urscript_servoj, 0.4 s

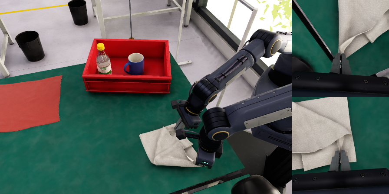R joints -58 88 2 34 -21 56 22, 432 392 18, 25 24 -94, 70 -71 1, 3. L joints 83 15 43 100 150 -58 -19, 303 526 89, 0 1 -100, 17 -99 -1, 2. Torso joints 478. Camera 323 910 791, 30 -60 -75, -89 -46 1
servoj([-1.0137, 1.5425, 0.0318, 0.5906, -0.3632, 0.9790, 0.3871]) # right
rq_move(248) # right
servoj([1.4503, 0.2548, 0.7473, 1.7474, 2.6239, -1.0136, -0.3338]) # left
rq_move(249) # left
set_torso([0.478])

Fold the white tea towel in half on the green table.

servoj([-1.0131, 1.5050, 0.0342, 0.6364, -0.3686, 0.9582, 0.3688]) # right
rq_move(247) # right
servoj([1.4598, 0.2378, 0.7580, 1.7418, 2.6413, -1.0207, -0.3710]) # left
rq_move(247) # left
